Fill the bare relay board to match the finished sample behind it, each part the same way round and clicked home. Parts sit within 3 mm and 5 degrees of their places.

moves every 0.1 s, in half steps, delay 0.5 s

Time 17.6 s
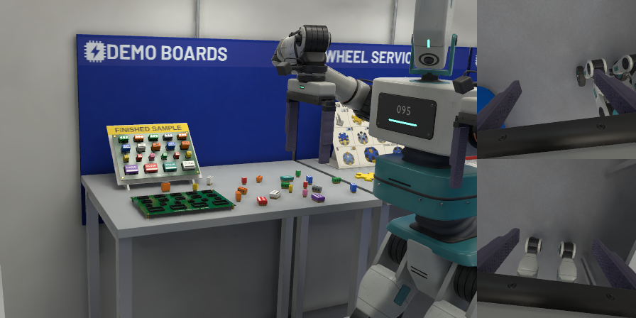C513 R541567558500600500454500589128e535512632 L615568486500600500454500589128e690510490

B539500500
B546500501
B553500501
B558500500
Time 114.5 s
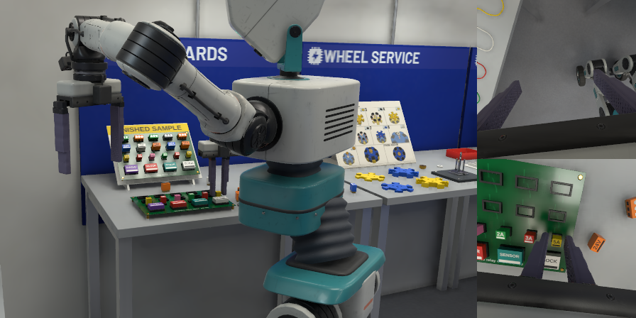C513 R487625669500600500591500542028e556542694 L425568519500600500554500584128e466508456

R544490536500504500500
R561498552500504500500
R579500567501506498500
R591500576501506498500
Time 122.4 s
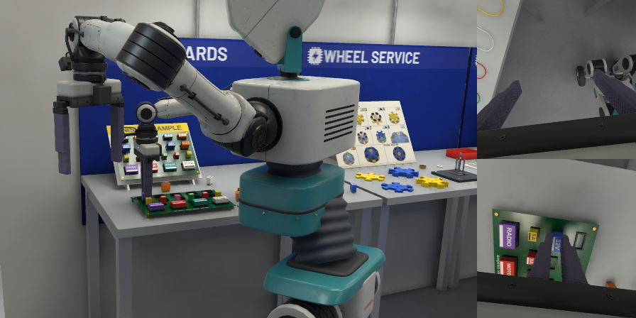C513 R431625655500600500458500591015e505547665 L425568519500600500554500584128e466509456

R503518499
R503510499
R501500498
R501496498
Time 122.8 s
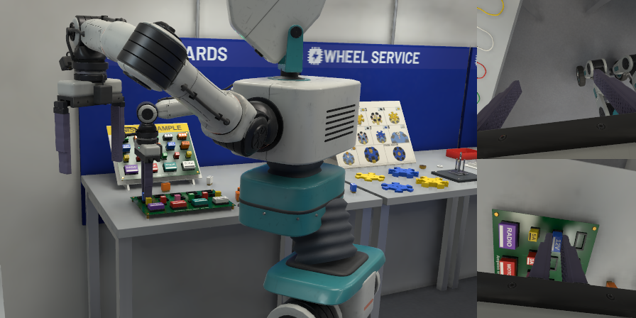C513 R431626655499600501458499591015e505547665 L426568519500600500554500584128e466509456

hold
hold
R501500498
R501504498
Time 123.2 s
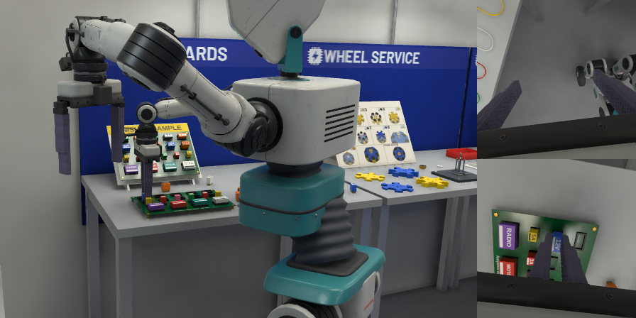C513 R431626655500600500458500591015e505547665 L425568520500600500554500584128e466509456

R501506498
hold
hold
R501506498498500499518
hold
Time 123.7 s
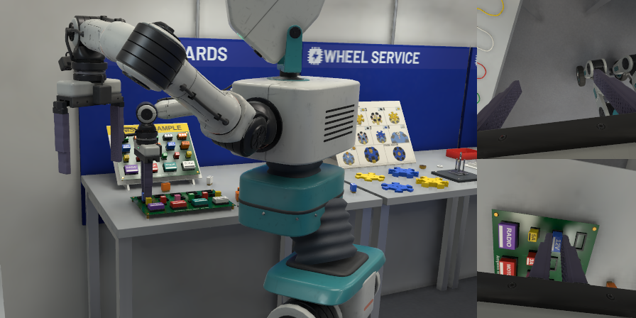C513 R431626655500600500458500591015e505547665 L425568520500600500554500584128e466509457

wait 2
R500504500500500500500
hold
R499488502
R499468502
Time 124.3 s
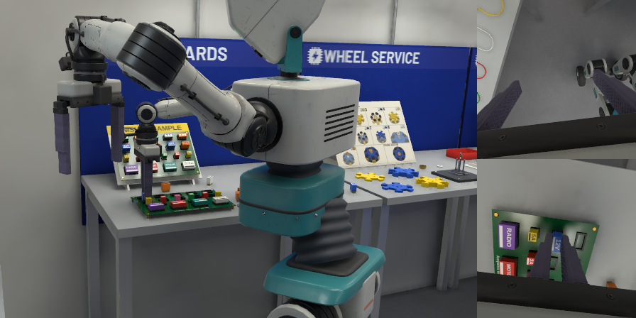C513 R431626655500600500458500591033e505548665 L425568520500600500554500584128e466509456

R504458506500502500500
R511462515500506500500
R521476534500510500500
R534490552500514500500e535484537
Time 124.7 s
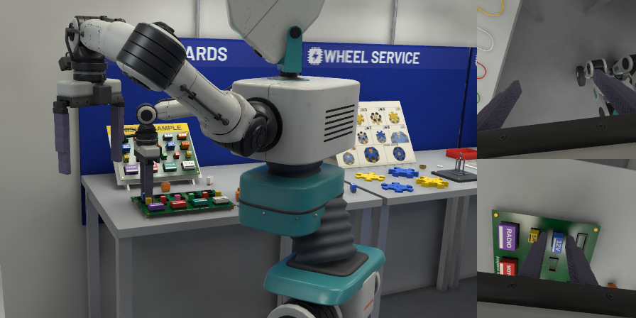C513 R431626655500600500458500591033e505547665 L425568520500600500554500584128e466509456

R546500569500520500500
R554500583500526500500
R558500593498528499500
R563500597499530497500
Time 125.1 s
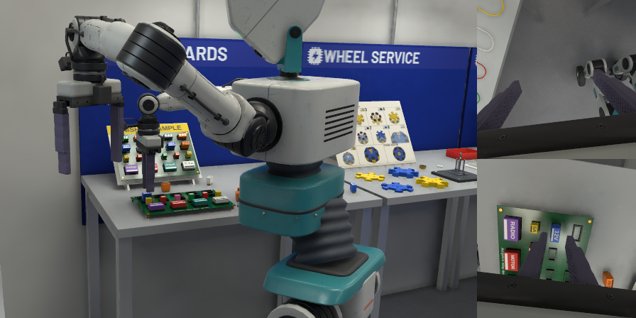C513 R434618659500600500462500593033e508544669 L425568519500600500554500584128e466509456

R566502596501530498500e558496540
R564500596500528500500e557492535
R563500597500528500500e559496530
R563502597500530500500e553502525
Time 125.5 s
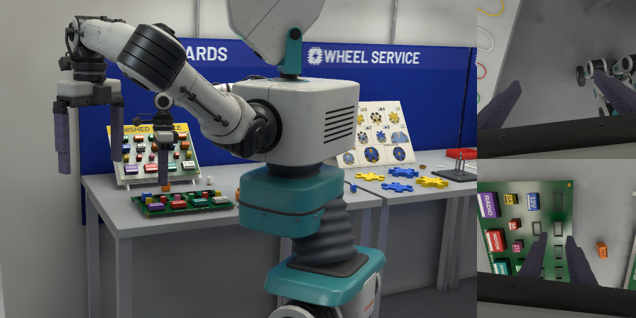C513 R445618676499600500479500598033e520542680 L425568520500600500554500584128e466509457

R561500597501530498500e547504518
R559498592501528498500e535504514
R552504580501526498500e529502509
R543508566502522501500
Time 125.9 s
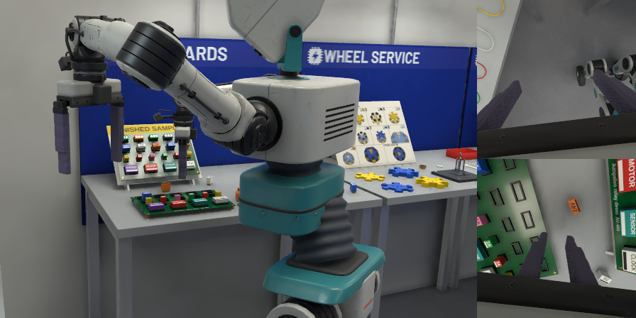C513 R461618700500600500504500600033e533542687 L425568519500600500554500584128e466509456

R531514548502514501500
R519520529500508500500
R509518514501504498500
R504508506
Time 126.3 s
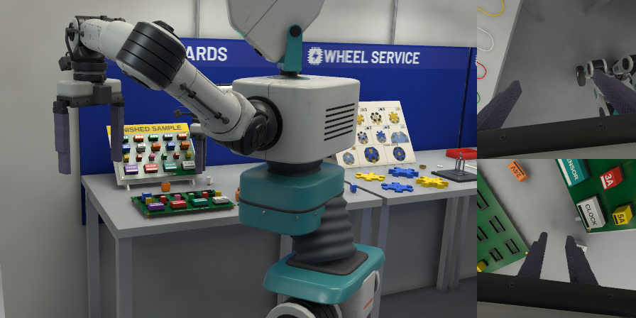C513 R472618717500600499523501597033e542542691 L425568520500600500554500584128e466508456

hold
hold
hold
R500500500500502500507
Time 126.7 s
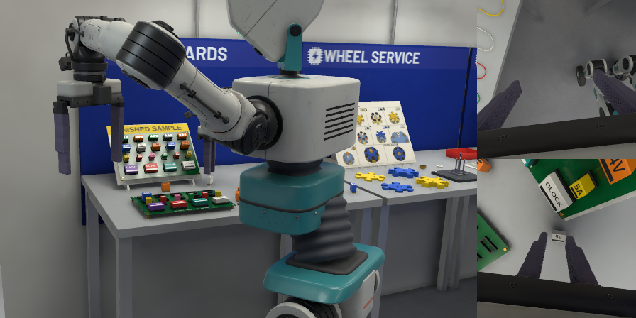C513 R477622725500600500531500595033e544544691 L425568520500600500554500584128e466508456

hold
hold
hold
R500512500500498500500
R500530500
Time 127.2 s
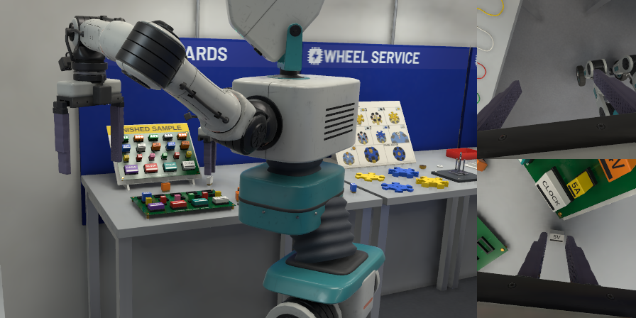C513 R477622725500600500531500595033e544544691 L425568520500600500554500584128e466508456

R500538500
R498532499
R498520499
hold
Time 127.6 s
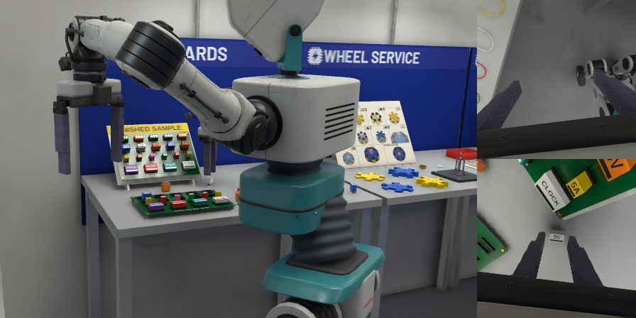C513 R477624725500600500531500595040e544545691 L425568519500600500554500584128e466508456

hold
R500500500
hold
R500500500500500500460
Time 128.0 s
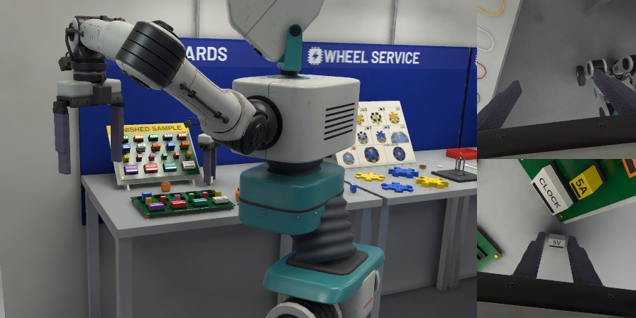C513 R477630725501600500530500595040e543548691 L425568520500600500554500584128e466508456

hold
hold
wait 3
R500488500
R500468500
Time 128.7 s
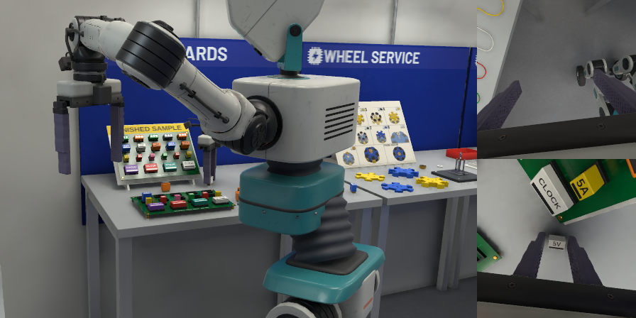C513 R477630725500600500530500595027e543548691 L425568520500600500554500584128e466508456

R498454495500502500500
R492450482500506500500e504472501 Le502500501
R481456465500512500500e498470499
R472464444500520500500
R463476425500528500500
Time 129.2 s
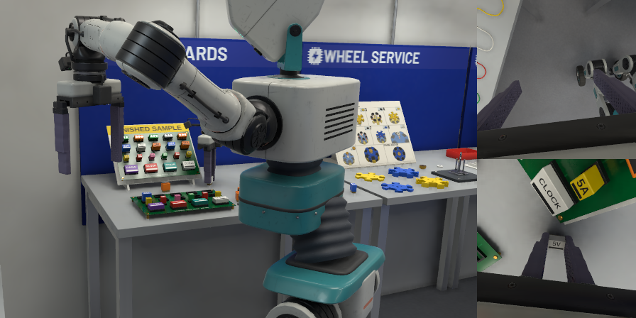C513 R477626725500600500530500595027e543547691 L425568520500600500554500584128e466508456

R454486409498534499500
R449492401498536499500
R446496395500538500500e457490483
R446500395500538500500e452492479
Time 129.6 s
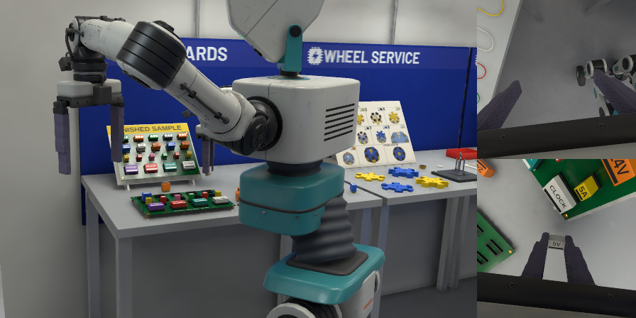C513 R474618719500600500537500593027e544541691 L425568520500600500554500584128e466508456

R447500394497538501500e449494476
R448502396497540501500e449494472
R449500401500540500500
R454504414500534500500
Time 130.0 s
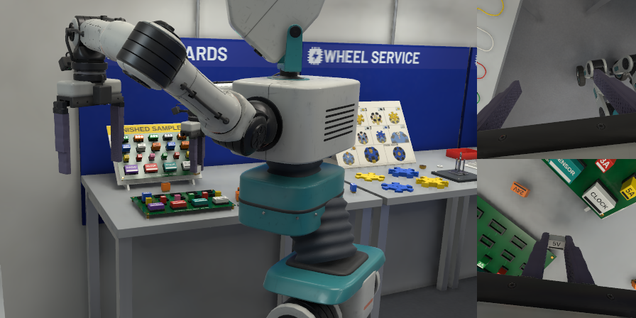C513 R462615696500600501562499578027e536539689 L425568520500600500554500584128e466508457

R464514428499528502500
R473530449499520502500
R483544467499512502500
R491540484500506500500
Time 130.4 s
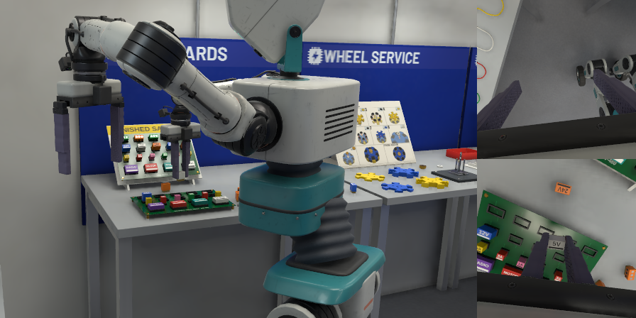C513 R451615673501600500583499556027e524538682 L425568520500600500554500584128e466509457

R498520495
hold
hold
hold
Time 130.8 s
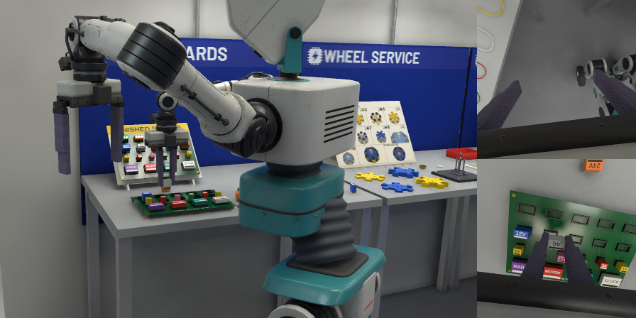C513 R445619662500600500590500543027e517542677 L425568520500600500554500584128e466509457

R500506500
R500512500
R502512501
R504508501
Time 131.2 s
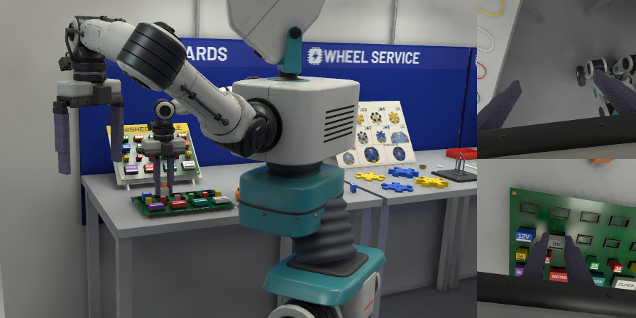C513 R444623661500600500591500542027e516543676 L425568520500600500554500584128e466509457

R502510501
R498514499
R500524500
R504532501500500500500
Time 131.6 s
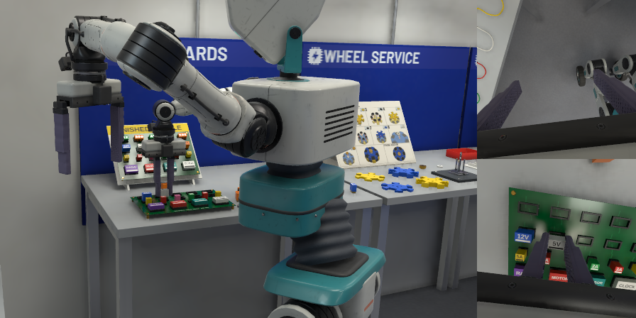C513 R444625661500600500591500542027e516544677 L425568519500600500554500584128e466509457

R506536500
R507530498
R504520500e496500499
R503510499
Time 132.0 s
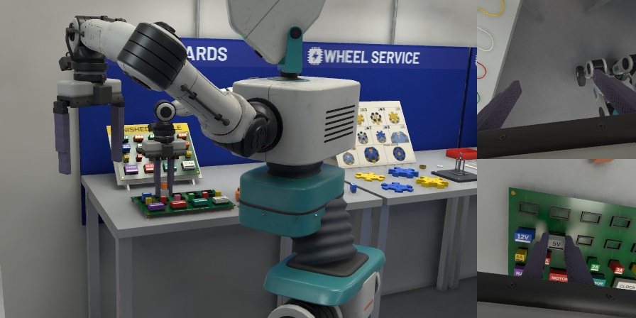C513 R444625661500600500591500542027e516544676 L426568519500600500554500584128e466509457

R501502498
R501494498
R501492498
hold
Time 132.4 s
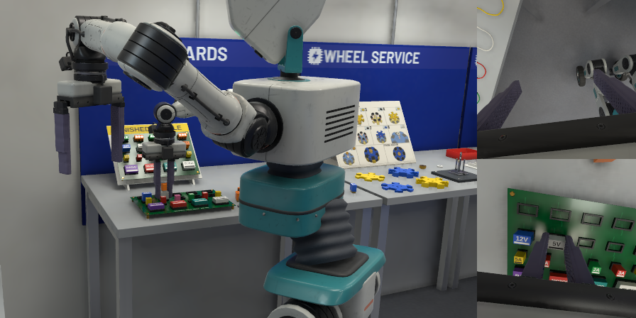C513 R444626661499600500591501542027e516544677 L426568519500600500554500584128e466509457

hold
R501492498500500500513
hold
hold
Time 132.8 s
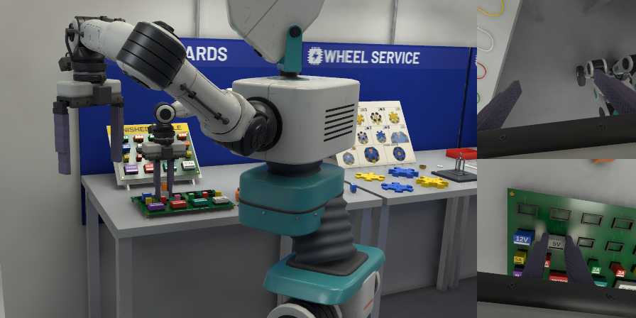C513 R444626661500600500591500542027e516544677 L425568520500600500554500584128e466508456

hold
hold
hold
R500490500
R500468500
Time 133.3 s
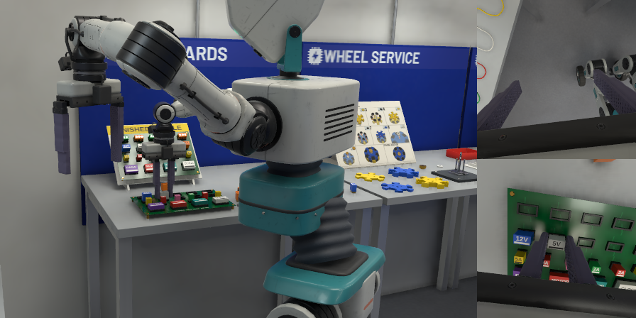C513 R444625661500600499591501542040e516543677 L425568520500600500554500584128e466508456

R499460508
R498470523500498500500
R496486543500494500500
R493496568500490500500
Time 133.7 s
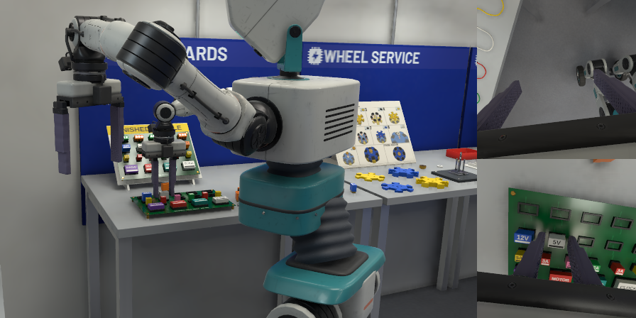C513 R444624661500600500591500542040e516543677 L425568520500600500554500584128e466508456

R493500590501488498500
R491502606500484500500
R490504603502484501500
R491508589502488501500
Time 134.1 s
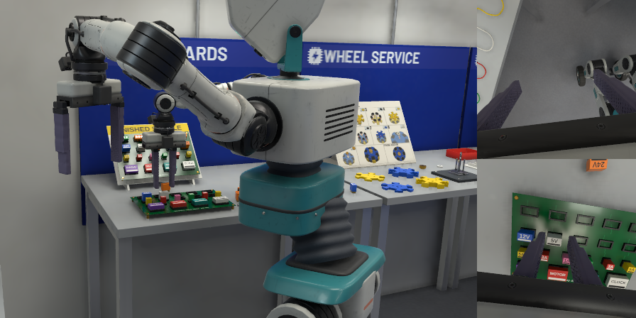C513 R443618668500600500589500545040e517541677 L425568520500600500554500584128e466508456

R492514564502492501500
R495520541502494501500
R496530522
R496538509
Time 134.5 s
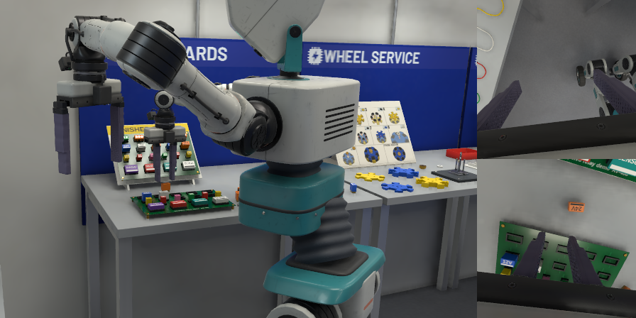C513 R442618689500600499584500554040e516544676 L425568520500600500554500584128e466508456

R500540500
R500530500
R500520500
hold
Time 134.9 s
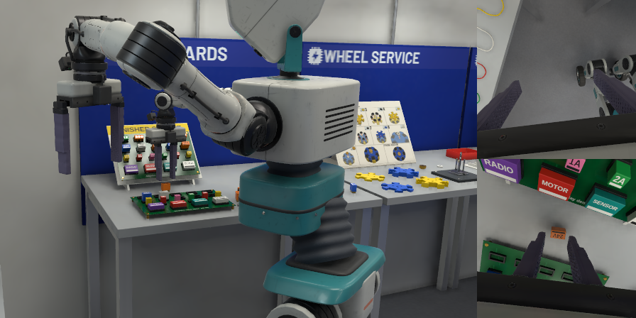C513 R441622697500600499582500557040e511548672 L425568520500600500554500584128e466508456

hold
hold
R499500502500500500460
hold
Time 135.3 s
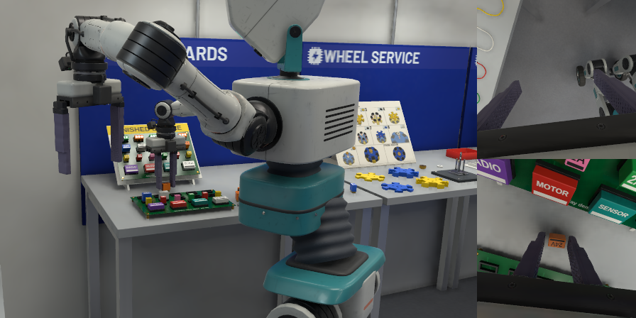C513 R441630697500600500582500557040e510552671 L425568520500600500554500584128e466508456

hold
hold
hold
hold
R500496500
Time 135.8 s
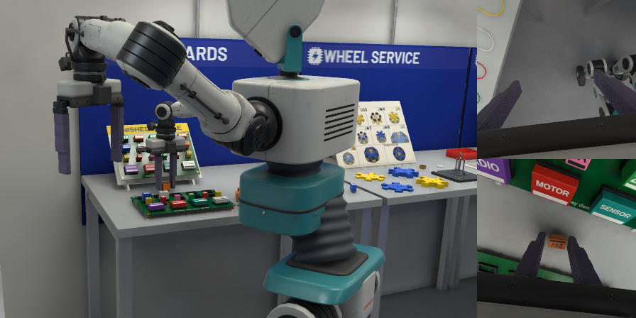C513 R441630698500600500582500557040e510552671 L425568520500600500554500584128e466508456

R500478500e499480504
R500458500500498500500
R501450496500492500500
R505452493498482499500
R506460490500468500500
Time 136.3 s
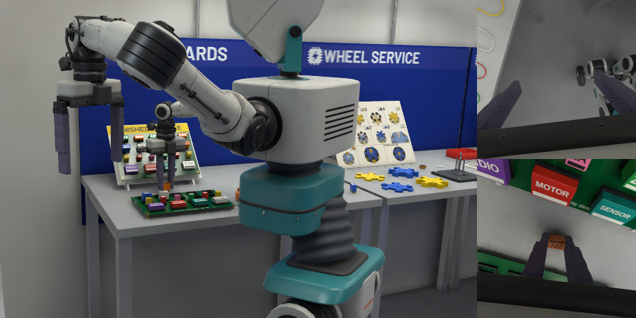C513 R441629697500600500582500557027e510552671 L425568520500600500554500584128e466508456

R508470484500456500500
R512482481500442500500
R513490477498432499500
R513496473498428499500
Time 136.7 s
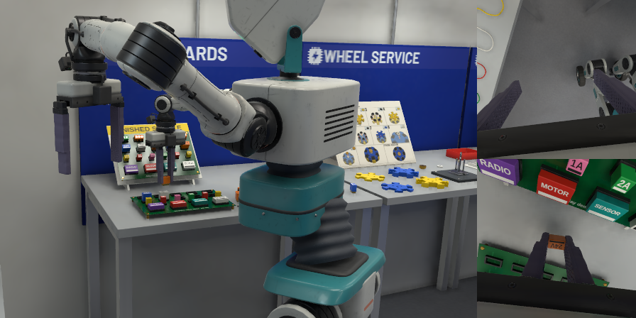C513 R441621697500600500579500561027e512545673 L425568520500600500554500584128e466509457

R513498473500428500500e520488514
R515500473500428500500
R514500475498428499500
R515500473498428499500
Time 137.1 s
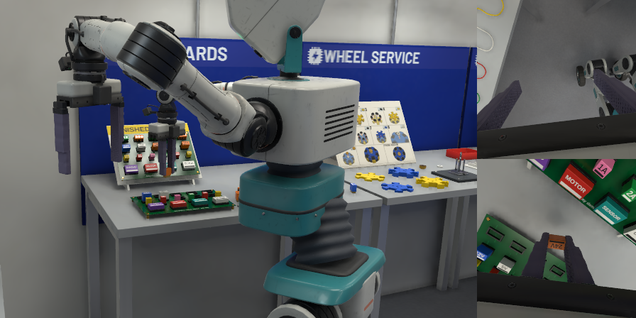C513 R443615693500600500545500589027e517543677 L425568520500600500554500584128e466509457

R513500473500428500500
R513500473500428500500
R515502473498428499500e508496507
R514500475498428499500e512492507
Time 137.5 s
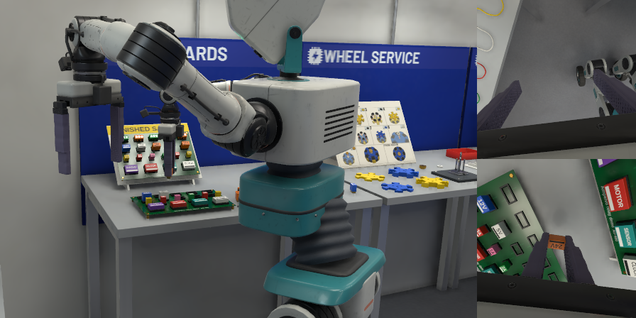C513 R446615687500600500498500600027e521541680 L425568520500600500554500584128e466509457

R514500475500428500500
R515500473500428500500
R513498473500428500500
R513500473500428500500
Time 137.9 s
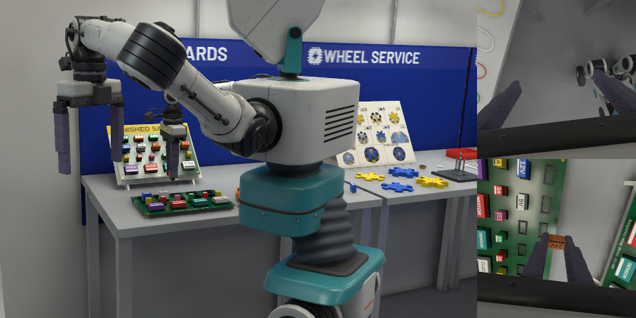C513 R449615681500600500446500584027e524541682 L425568520500600500554500584128e466508456

R512500475500428500500e505498504
R514500475498428499500e509492504
R513502477498430499500
R510510480500440500500
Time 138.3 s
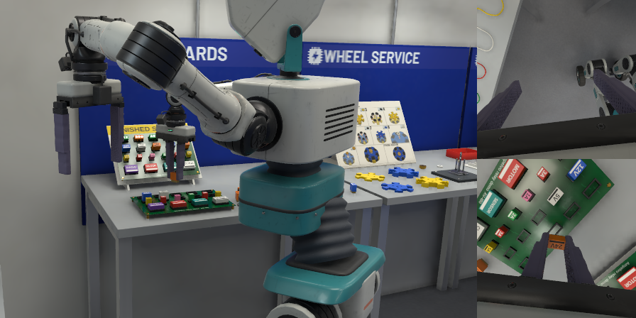C513 R452615676500600500410500543027e526541684 L425568520500600500554500584128e466508456

R506518485500454500500
R506538490500472500500
R504546495500484500500
R501530496
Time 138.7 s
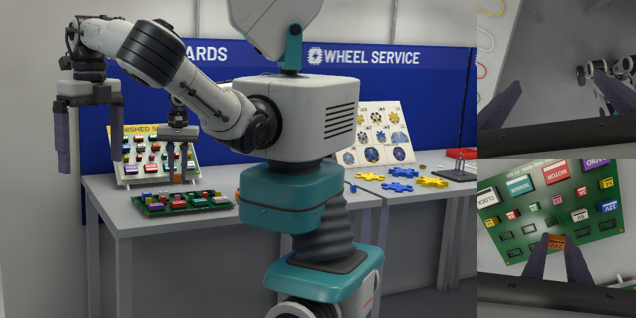C513 R455615669500600500401500483027e528541685 L425569520500600500554500584128e466509457

R501510498500498500500
R500500500
hold
hold
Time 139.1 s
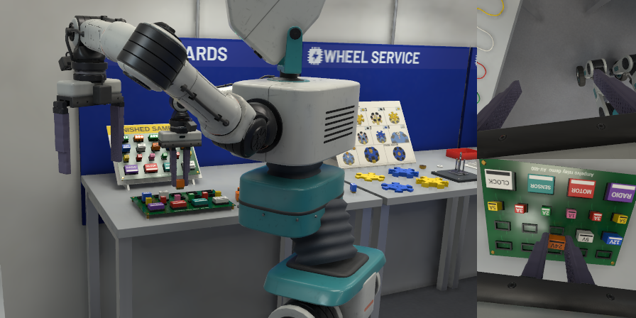C513 R456621667500600500408500460027e528544685 L425568520500600500554500584128e466509457

R500506500
R501514498
R504512500
R504506501
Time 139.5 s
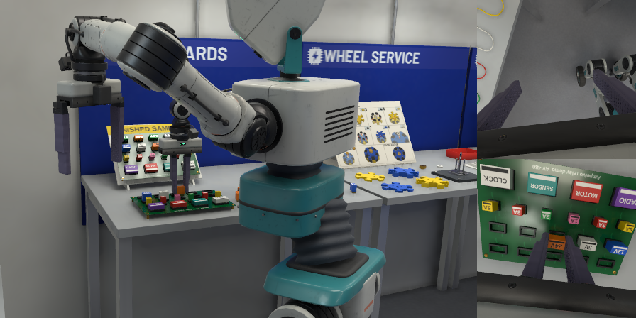C513 R456623667500600500409500458027e528545685 L425568520500600500554500584128e466509457

R502506501
R498510499
R501516498
R504522500
R506526500
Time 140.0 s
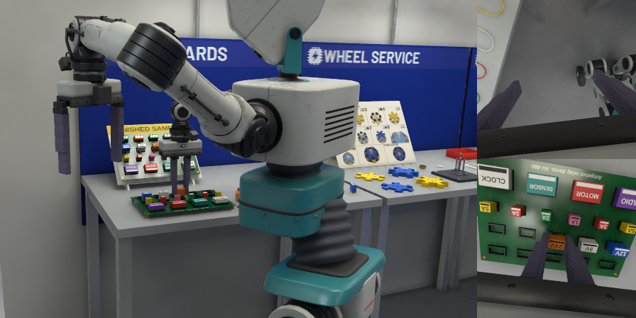C513 R456625667500600500409500458027e528546685 L425568519500600500554500584128e466509457

R506530500
R504522500
R502510501
R502500501
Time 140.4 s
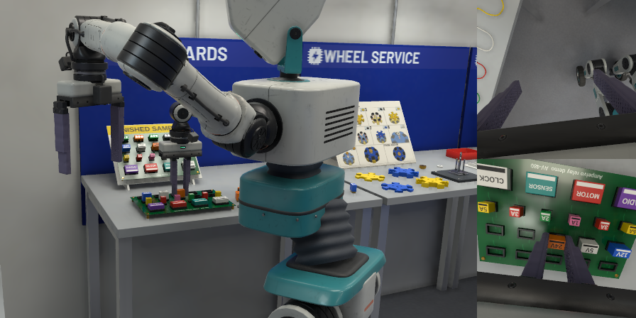C513 R456626667499600501409500458027e528547685 L426568519500600500554500584128e466509457

R499494502
R499492502
hold
hold
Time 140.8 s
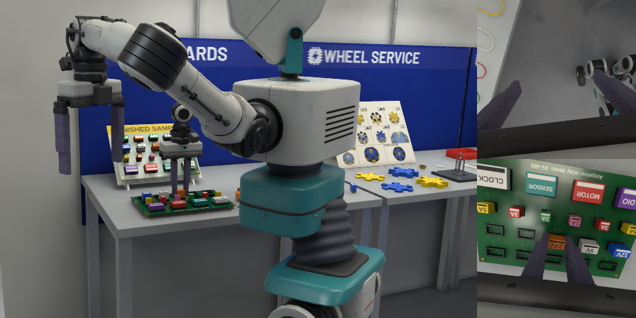C513 R456626667500600500409500458027e528547685 L425568519500600500554500584128e466509457

R499492502500500500513
hold
hold
hold
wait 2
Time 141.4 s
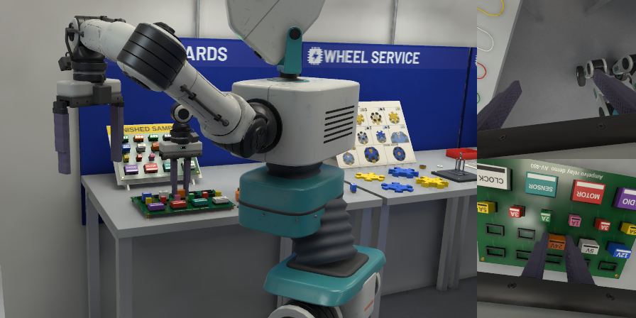C513 R456626667500600500409500458027e529547685 L425568520500600500554500584128e466509457

R499490497
R499468497
R506460500500502500500
R521470508500508500500
